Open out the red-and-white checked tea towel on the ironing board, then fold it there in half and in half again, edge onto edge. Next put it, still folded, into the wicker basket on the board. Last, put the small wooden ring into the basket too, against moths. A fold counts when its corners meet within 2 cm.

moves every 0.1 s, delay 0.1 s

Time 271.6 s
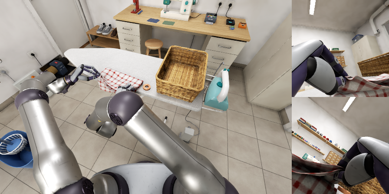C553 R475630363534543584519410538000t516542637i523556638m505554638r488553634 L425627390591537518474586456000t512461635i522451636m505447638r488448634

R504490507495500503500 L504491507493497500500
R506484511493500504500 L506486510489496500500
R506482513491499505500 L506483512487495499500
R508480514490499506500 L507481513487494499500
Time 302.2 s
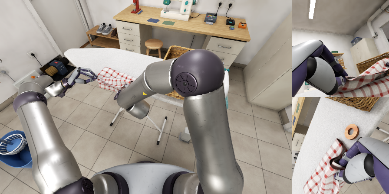C553 R473628367431517571561566544000t514544638i523557639m506559639r488553634 L421629386592535519475588460000t512460635i522451636m506447638r488448634

hold
hold
hold
hold
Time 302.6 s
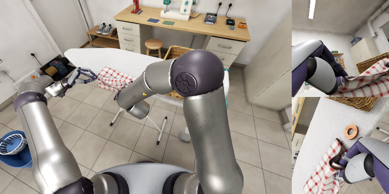C553 R473628367431517570561566544000t514544638i523557639m505559639r488553634 L421629386592535519475588460000t512460635i522451636m506447638r488448634

hold
hold
hold
hold
hold
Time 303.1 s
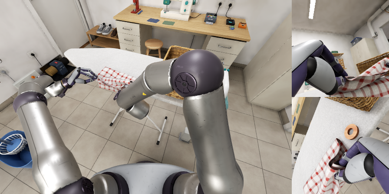C553 R473628367431517570561566544000t513544638i523557638m506559639r488553634 L421629386592535519475588460000t512460635i522451636m505447638r488448634

hold
hold
hold
Rt509544476
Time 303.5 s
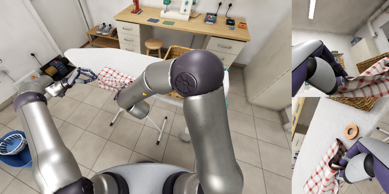C553 R473628367431517570561566544000t513545638i523557638m506560640r488553634 L421629386592535519475588460000t512460635i522451636m506447638r488448634

hold
hold
R499500500499500500500
hold
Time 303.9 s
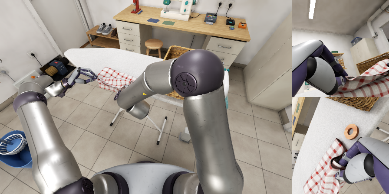C553 R473628367431517570561566544000t512545637i523557638m506561640r488553634 L421629386592535519475588460000t512460635i522451636m506447638r488448634

hold
hold
hold
hold
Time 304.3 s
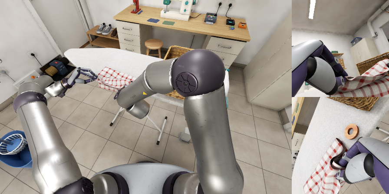C553 R473628367431518570561566544000t511546637i523557638m505561640r488553634 L421629385592535519475588460000t512460635i522451636m505447638r488448634

hold
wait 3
R498506496501498499500 L499502499
R496512491502497498500 L499504498501500500500
R494515489503497497500 L498505497
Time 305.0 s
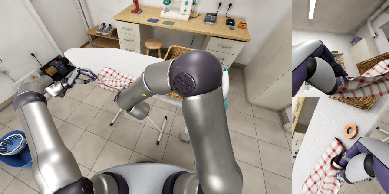C553 R473630365430518569561564546000t511546637i523556638m506561640r488553634 L420630385592535519475588460000t512460635i522451636m505447638r488448634

R494516489503496497500 L499504497502500500500
R495515491503496498500 L499504497
R496514492503496498500 L499504498501500500500
R497512495504497497500 L499504498
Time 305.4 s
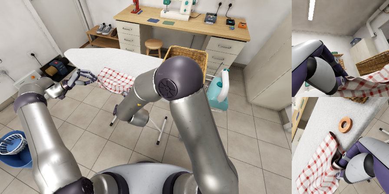C553 R470637361426517565561560552000t511546637i523557638m505561640r488553634 L420632384592535520475589462000t512460635i522451636m505447638r488448634

R499510498504497496500 L499503498
R499508500505497496500 L499503499501500500500
R499509500505497497500 L499503499
R499509499505498497500 L499503499
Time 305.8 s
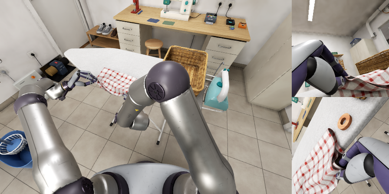C553 R469641360424517563561552559000t511546637i523557638m506561640r488553634 L419633383592534520475589463000t512460635i522451636m505447638r488448634

R499509499504498497500 L499502499
R498510500505497497500 L499503499500500499500
R499510500505497497500 L499503499501500499500
R499508500505497497500 L499503499
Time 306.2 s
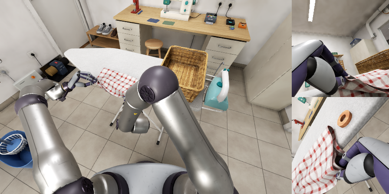C553 R469645360423516561561545565000t511546637i523557638m506561640r488553634 L419634383592533520476590463000t512460635i522451636m506447638r488448634

R500506500504497498500 L500502499
R500506501503498498500
R501504502503499498500 L500501500
R501504503504499498500 L499501499
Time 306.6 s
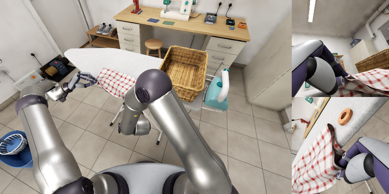C553 R469647360421516560560539569000t511546637i523557638m506561640r488553634 L419635383592533520476590464000t512460635i522451636m506447638r488448634

R501504503504499498500 L499501499501499500500
R500504503503499498500 L500502500
R501504502503499498500 L500502500
R501505502504498498500 L500501499500500499500
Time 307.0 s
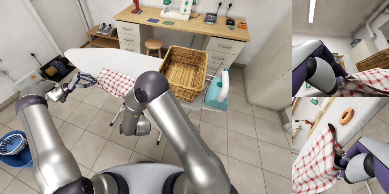C553 R469649361421515559560534572000t510546637i523557638m505561640r488553634 L419636382592533521476590464000t512460635i522451636m506447638r488448634

R501504502504498498500 L500501499
R501504503504499498500
R500504503504499498500 L500501500
R500504503504499498500 L500502499501500500500
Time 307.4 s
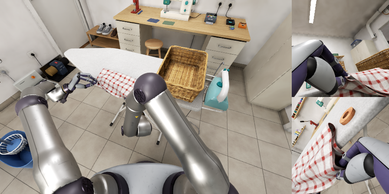C553 R469651362420514558559527576000t510546637i523557638m505561640r488553634 L419636382592532521477590464000t512460635i522451636m505447638r488448634

R501504502503499498500
hold
hold
hold
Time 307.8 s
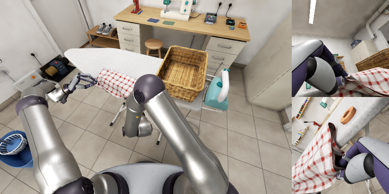C553 R470652363420514558559524577000t510546637i523557638m506561640r488553634 L419636382592532522477591465000t512460635i522451636m506447638r488448634

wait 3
R500495500498501501500 L500499501
R500490498495503502500 L500497502499500500500
R499488496492504503500 L501496502
R499488496492503503500 L501496501499500501500
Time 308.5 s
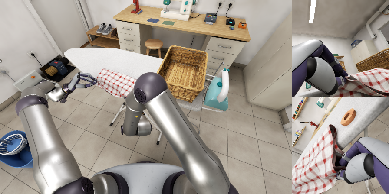C553 R470648362421516560561531573000t510546637i523557638m505561640r488553634 L419635383592532521477590464000t512460635i522451636m505447638r488448634

R500488497492503504500 L501497501
R500489497492504504500 L501497502499500501500
R499490498493504505500 L500497502
R499490498493503505500 L500496502
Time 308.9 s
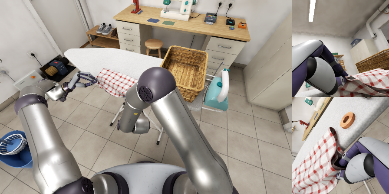C553 R469644361423517562562543565000t511546637i523557638m505561640r488553634 L419634383592534521475590463000t512460635i522451636m505447638r488448634

R500490498493503505500 L501497502499500501500
R500490498493504505500 L501497501
R501488500494504505500 L501496501
R503486503494504505500 L502496502499500500500
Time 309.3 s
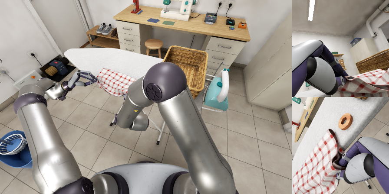C553 R470639360426517564562554557000t511546637i523557638m506561640r488553634 L420633384592535520475589462000t512460635i522451636m506447638r488448634

R505484508494505505500 L503495504
R506484510495505504500 L502495504499500501500
R506484510495505504500 L502494504
R506484510495504505500 L502495504
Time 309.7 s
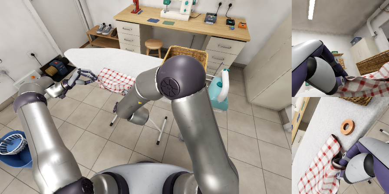C553 R472632364429518569562562548000t511546637i523556638m505561640r488553634 L421630385591536520474588461000t512460635i522451636m505447638r488448634

R505487509495503505500 L502496503
R503494505495502505500 L501498502
R500503499496501505500 L500500500500499500500
R498510495496500505500 L499503499501499500500
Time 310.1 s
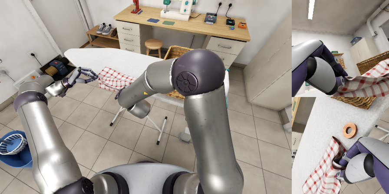C553 R473629366430517570558570541000t511546637i523556638m505561640r488553634 L421629386591536520474588461000t512460635i522451636m506447638r488448634

R496514493496500505500 L499504499
R495514493496500504500 L499504499501500500500
R496514493497500504500 L499503498501500500500
R497512494497499504500 L499504499501500500500
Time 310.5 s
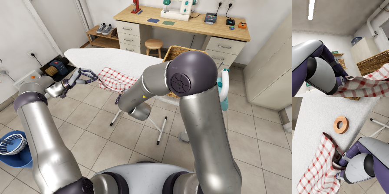C553 R472635363429516569553576537000t511546637i523556638m505561640r488553634 L421631386591535521474589462000t512460635i522451636m506447638r488448634

R498507496 L500503500501500500500
R499503498 L500501500
hold
hold
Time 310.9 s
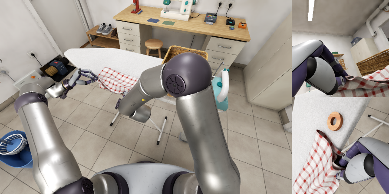C553 R471637362428516568551578537000t511546637i523556638m505561640r488553634 L421632386591535521474589463000t512460635i522451636m506447638r488448634

Rt511542477m500482490
Rt509529486i499484493m500489493r500505500
Rt507504497i500503499m500502497r499511500
Rt506485500i501514500m500511498r498523502
Rt506482500i502518500m500512498r499517500
Rt503482501i501514499m500510499r499508499
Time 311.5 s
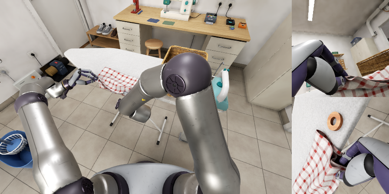C553 R471637362428516568551578536011t516540636i524566638m505569638r487570635 L421632386591535521474589463000t512460635i522451636m505447638r488448634

Rt500493500i501505499m500503499r500502498
Rt500499500m500500501
Ri500499500
Rm500499500
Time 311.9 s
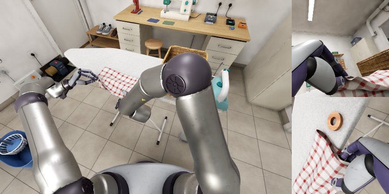C553 R471637362428516568551578536029t517528637i525574637m506574638r486575633 L421632386591535521474589463000t512460635i522451636m506447638r488448634

Rt500501500
hold
R500501499501500499500
hold
